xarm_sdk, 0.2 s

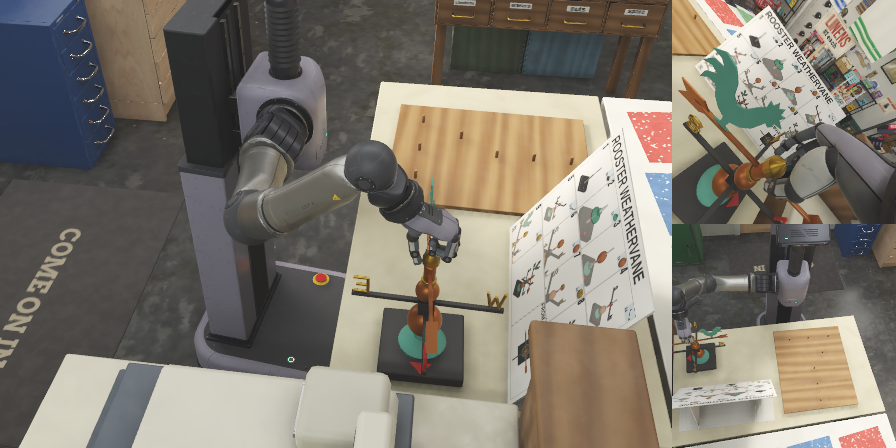R 427 -468 1023, -1 1 -100, 99 17 0, 18, tips 8 17 104, 18 57 105, 5 38 60, -8 35 52. Base. Camera 486 -1252 1799, -19 71 -67, 97 25 -1
arm.set_servo_cartesian([426.6, -467.8, 1022.6, -179.8, -0.7, 99.5])
arm.set_gripper_position(186)
arm.move_thumb(7.6, 17.3, 104.3)
arm.move_index(18.2, 57.4, 105.4)
arm.move_middle(5.4, 37.7, 59.8)
arm.move_ring(-8.2, 34.8, 51.9)
base.move(0.0, 0.0, 0.0)

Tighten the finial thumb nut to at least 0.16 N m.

arm.set_servo_cartesian([426.6, -467.9, 1022.5, -179.8, -0.7, 99.5])
arm.set_gripper_position(79)
arm.move_thumb(-3.4, 25.3, 104.3)
arm.move_index(27.2, 50.4, 105.4)
arm.move_middle(5.4, 37.6, 59.9)
arm.move_ring(-8.2, 34.8, 51.2)
base.move(0.0, 0.1, 0.0)
